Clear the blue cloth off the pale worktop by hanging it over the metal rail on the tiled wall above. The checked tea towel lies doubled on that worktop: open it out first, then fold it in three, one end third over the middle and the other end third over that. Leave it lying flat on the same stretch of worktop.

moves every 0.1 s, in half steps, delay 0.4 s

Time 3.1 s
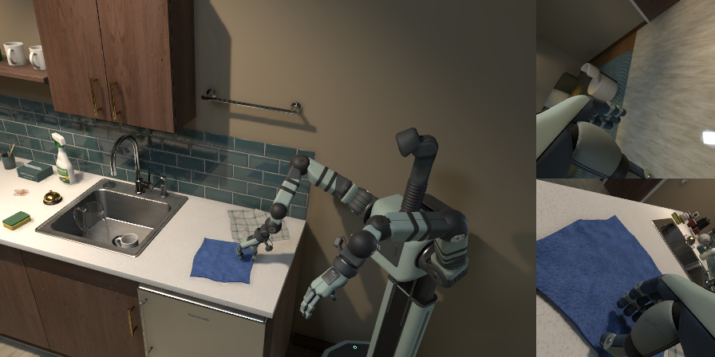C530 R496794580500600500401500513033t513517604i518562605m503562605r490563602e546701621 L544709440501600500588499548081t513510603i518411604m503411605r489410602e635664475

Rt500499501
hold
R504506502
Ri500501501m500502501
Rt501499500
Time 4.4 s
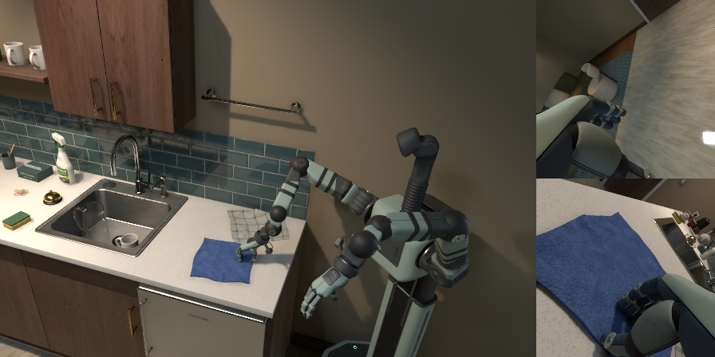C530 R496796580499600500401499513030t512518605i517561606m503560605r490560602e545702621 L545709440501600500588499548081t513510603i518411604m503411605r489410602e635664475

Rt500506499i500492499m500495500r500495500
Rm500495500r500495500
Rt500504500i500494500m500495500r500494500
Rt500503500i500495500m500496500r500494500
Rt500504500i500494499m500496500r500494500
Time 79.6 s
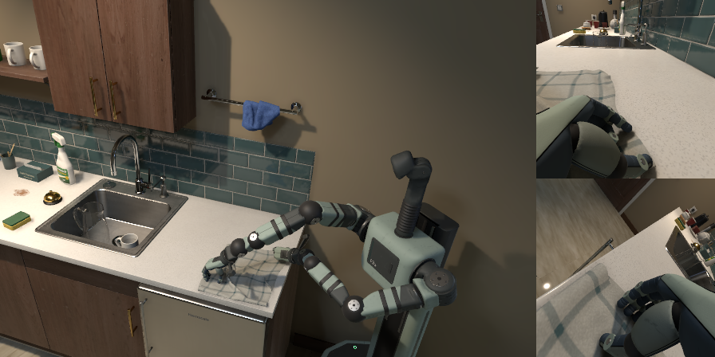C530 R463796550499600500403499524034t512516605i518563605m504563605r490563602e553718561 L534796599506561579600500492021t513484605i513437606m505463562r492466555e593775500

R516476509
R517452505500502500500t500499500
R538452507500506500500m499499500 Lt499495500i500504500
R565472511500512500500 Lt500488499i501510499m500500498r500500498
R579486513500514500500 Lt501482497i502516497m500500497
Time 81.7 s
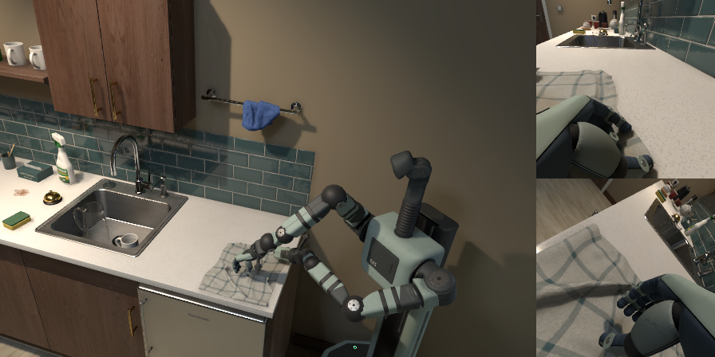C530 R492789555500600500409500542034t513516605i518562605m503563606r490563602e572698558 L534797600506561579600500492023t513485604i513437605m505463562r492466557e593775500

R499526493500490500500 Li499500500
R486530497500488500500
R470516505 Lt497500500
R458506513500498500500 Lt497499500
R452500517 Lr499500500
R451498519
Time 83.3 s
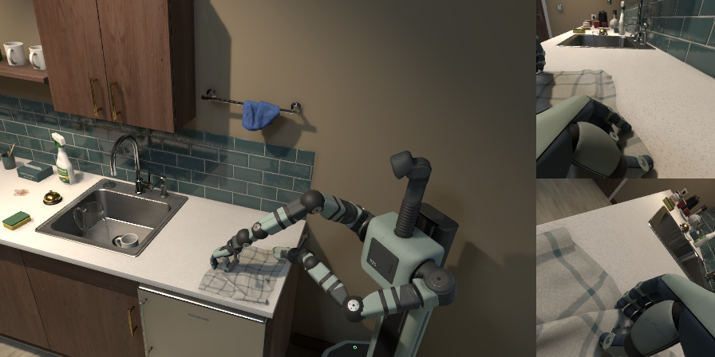C530 R469795567500600500406500533034t513516605i518562605m503563606r490563602e555710567 L534796599507561579600500492023t513485605i513437606m505463562r491466556e593775500

R528466574499494502500 Lt496497499
R530478579500494500500 Li500499500
R530492586
R529500587500496500500
R530502586500496500500
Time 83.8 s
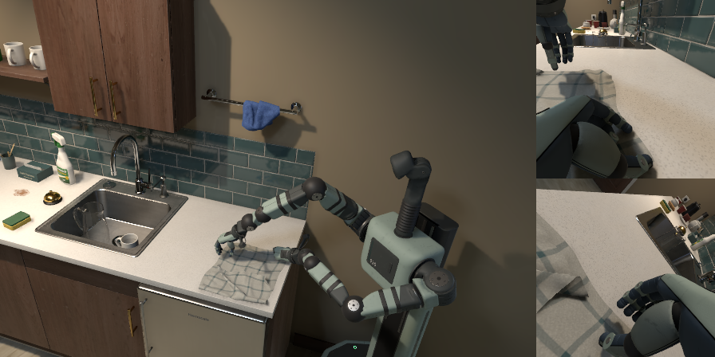C530 R473789585500600500403500526034t513516605i518562605m503563606r490563602e557702577 L534796599507561579600500492021t513484605i513439605m505463562r491466556e593775500

R525502566
R511500531
hold
hold
R503498499
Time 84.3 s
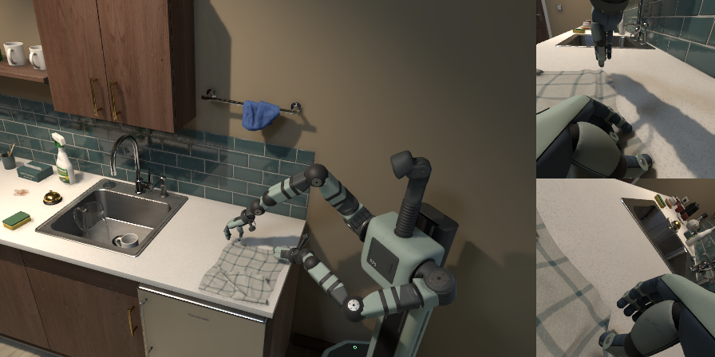C530 R481788608500600500403500522034t513516605i518562605m503563606r490563602e560695591 L534796600507561579600500492021t513484605i513438605m505463562r491466556e593775500

R503508493500492500500
R501524481502482501500 L502506501
R501534481502482501500 Lt496499499
R502530490500490500500
R501522498
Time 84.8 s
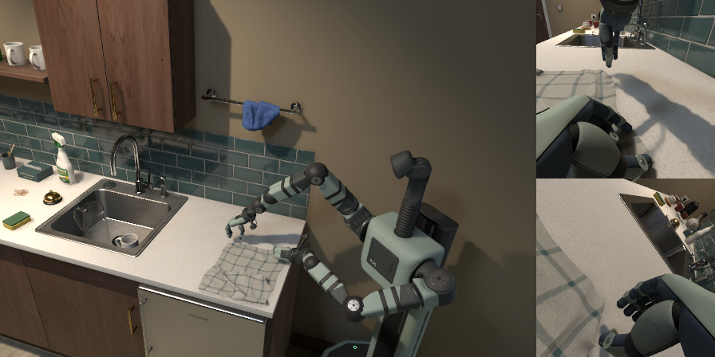C530 R482788610500600500402500521034t513516605i518562605m503563606r490563602e560695593 L534796600507561579600500492021t513484605i513438605m505463562r491466556e593775500

R502514501 Lt495499500r501500500
R503510499 L502506501
R503508499 Li499499500
Ri500501500m501500499
hold
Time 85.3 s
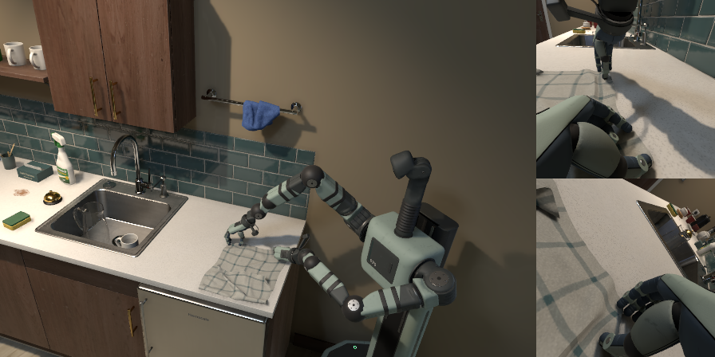C530 R481796607500600501401500511034t513516605i518562605m503563606r490563602e556698594 L534797600506561579600500492021t513484604i513438605m505463562r491466556e593776500

R503506499t499500500 Lt495500500
Ri500501501
Lt495501500
Rt501500500
hold
Rt500503500i500497500m500497500r500497500 Lt499497500i500504500
R506506500t500505500i500494500m500496501r500495500 L499508502t500495500i500506500
R509506499 L497508501
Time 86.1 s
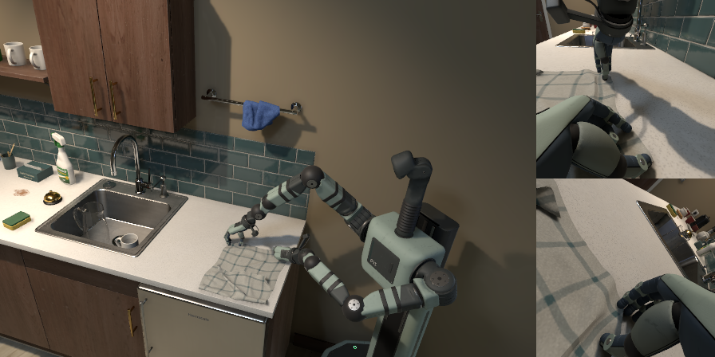C530 R481796607500600501401500511034t512516604i517562605m504563605r490563602e555699594 L534796600507561579600500492021t513483604i512437605m505463562r492466556e593775500

R511506500t500505500i500494500m500496500r500495500 L497508501t499495500i500506500
R511506500t500504500i500494500m500494500r500496500 L497508501t499495500i500506500
R511508500t500504500i500494500r500496500 L497508501t499495500i500506500
R511508500t500504500i500493500m500495500r500496500 Lt499495500i500507500
R513508501t500504500i500493500m500494500r500496500 L499506502t499494500i500507500
R513508501t500504500i500493499r500496500 L497506501t499494499i501508499
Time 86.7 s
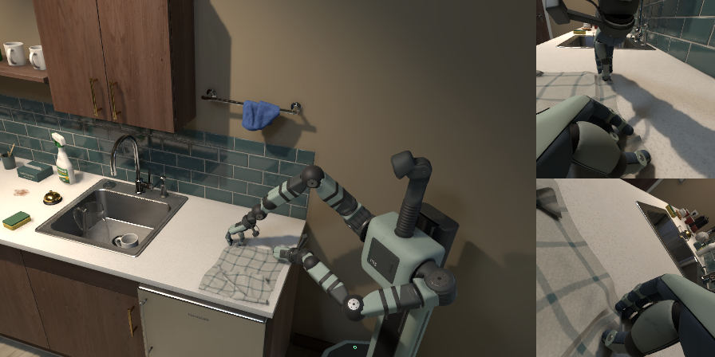C530 R482796607499600500401499511024t512521604i517557606m504558605r490557602e556698594 L533797600506561579600500492014t514479605i513443606m505463562r492466555e592775501

R512508498t500504500i500492499m499495500r500496500 L497508501t499494499i501509499
R512508498t500504500i500493499m499494499r500495500 Lt499494500i501508499
R511506500t500504500i500494500m500494500 L498506499i500506499
R511506500t500504500i500495500m500495500r500495500 L496506500t498496500i500505499
R511508500t500505500i500494499m500495500r500495500 L496506500t498493499i500505498
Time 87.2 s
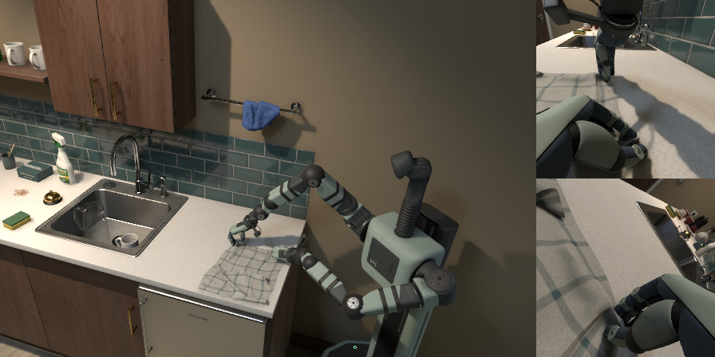C530 R484796607499600500401499511010t513526604i517549606m504550606r490551602e557698594 L532797600506561579600500492003t514472605i514451606m505463562r492466555e592774502

R511508500t500505500i500494498m500494499r500495500 L496506498t498492499i501505499
Rt500506500i500498499m500494499r500495500
R509508499t500503499i500496499m501498499r500494500 Lt498493498
Rt501510497i499492497m501496498 L498506499t499486495i502512496m500500498r500499499
R506508500t502516494i498488495m501493497 Lt500479492i503519492m500500497r500500497
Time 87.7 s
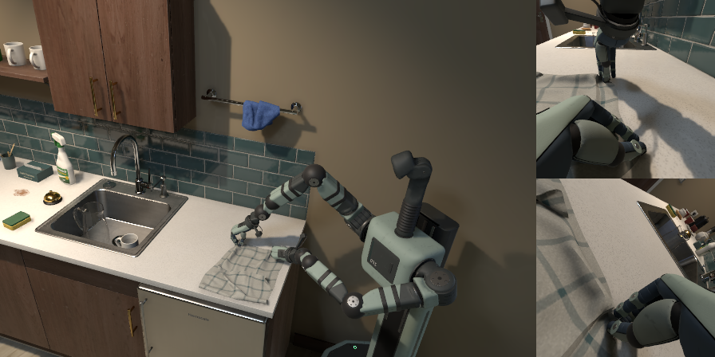C530 R485796607499600501401499511000t513531605i518543606m503543606r490545602e557697594 L531797600506562579600500492000t515469606i514457605m505463562r492467555e592774502

Rt502520492i498485494m501492496 Lt500478491i503520491
Lm500500497r500500498
L501506498m500500497r500500498
R505502498 L500500496r500500498
R507492494 L499490493m500500497r500500498
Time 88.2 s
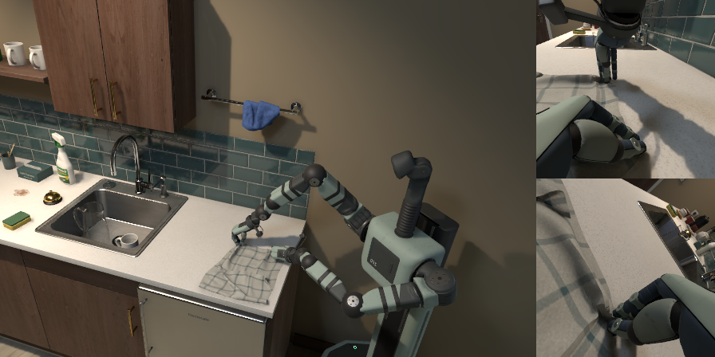C530 R486796607499600501401499511000t512532605i516543606m503541606r490538602e558697594 L531797600506562579600500492000t515468606i515457605m505463560r492466553e592774503

R506480490 L499478491r500500498
R507472488 L502472490t499480492i502516493m500500498r500500498
R508476490 L504478491t499485495i501511496m500500498r500499498
R506488496 Lt499487496i501510497
L503496499m500499498
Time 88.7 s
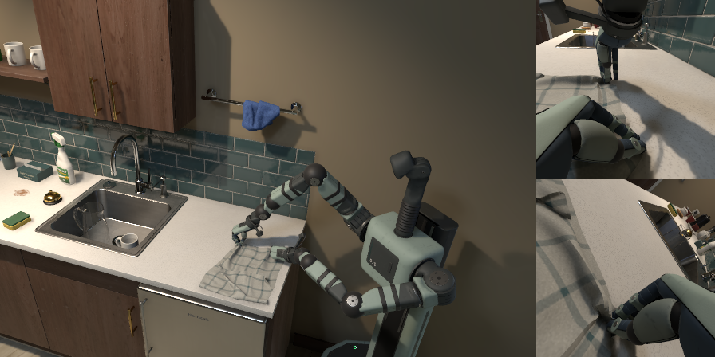C530 R486795606500600500401500511000t513532605i517542605m504541606r490538602e558696593 L530796600507562578600500492000t515468606i515457605m505463556r492466550e592773502

Lt499487496r500499499
hold
hold
R494474472506504502500 L494474467503504503500
R486450445513510505500 L482452437507510505500m500500501
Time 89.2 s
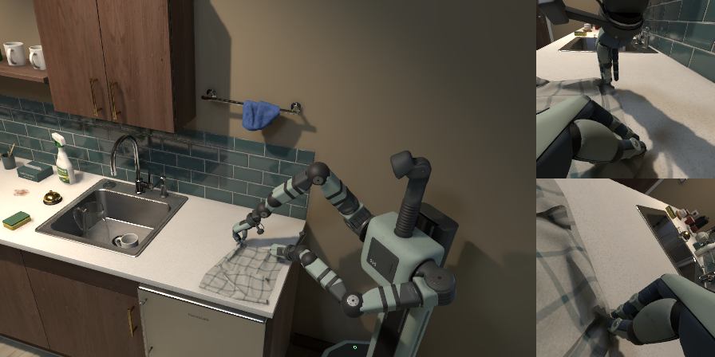C530 R487792605500600500401500511000t513532605i517542605m504541606r490538602e561694592 L530792598506562578600500492000t515468606i514457605m505462553r492465548e591771501

R482442432515512506500 L478444420509510506500e500482452
R482444432515510506500 L480446421507510505500e502482458
R484450439515510506500 L479450429507510505500
R482458443515512506500 L478454431507510505500
R482470443515512506500 L479468429509510506500
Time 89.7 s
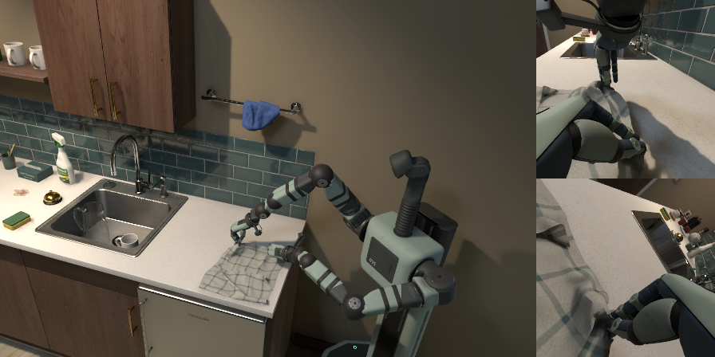C530 R484785597498600506401497516000t513532605i517542605m504541606r490538602e564692585 L527786590509560580599502488000t515468606i514457605m505462553r492465547e591769495

R482484439516512504500 L480484427509510506500
R482500437516512504500 L481502425507510505500
R482514439514512503500 L480516427507510505500
R481528440514512503500 L479530429507510505500
R483538441516512504500e472576456 L481540430507508505500
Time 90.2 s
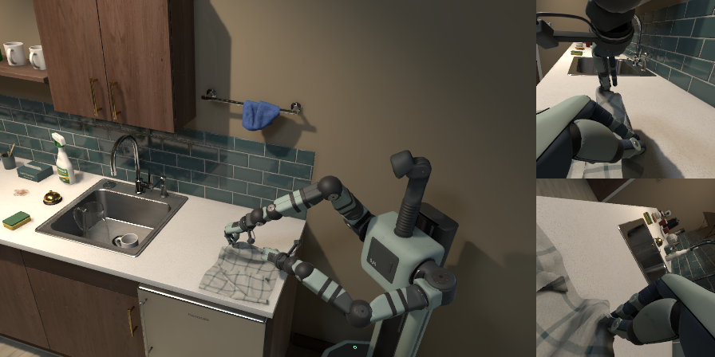C530 R478774581494598521404489526000t513532605i517542605m504541606r490538602e569694567 L520775570513554583597508479000t515468606i514457605m505462554r492465547e592764484

R483542441516512504500 L480542432507508505500
R483540446514512503500 L481542434507510503500
R486538454510508502500 L486536445506508502500t499486495i502511496
R490534466506504502500 L491532458503504503500e485484543
R493530474504502502500 L495528465i501510496m500500499r500499500
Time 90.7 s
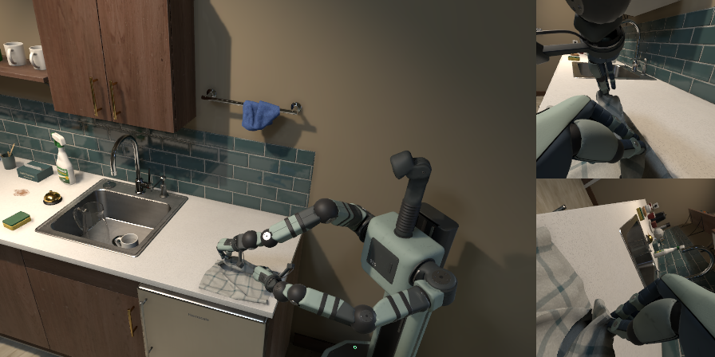C530 R472781565495593535408482535000t513532605i517542605m505541606r490538602e565710553 L514782550519549585595514471000t515468606i514457605m505462554r492465547e593763478

R496526477504502502500 L497524471
R499516487 L500514483500502500500
Lt498485496i501510496
L508498501
Lm500500501
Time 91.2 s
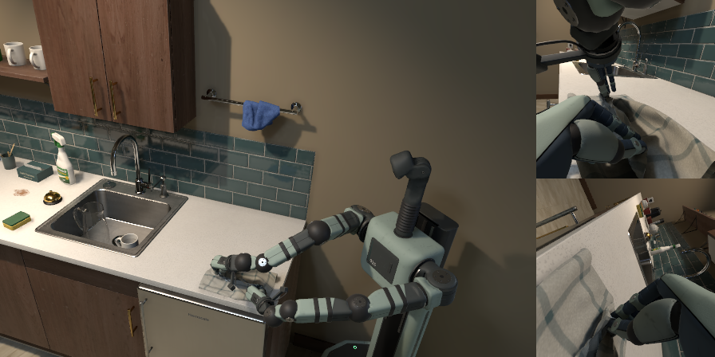C530 R468790554496591542410478539000t513532605i517542605m504541606r490538602e560729546 L509792536522546586593517467000t515468606i515458605m505462553r492464547e590759486

hold
hold
L508498501
R503498503 L510498502
L510498502
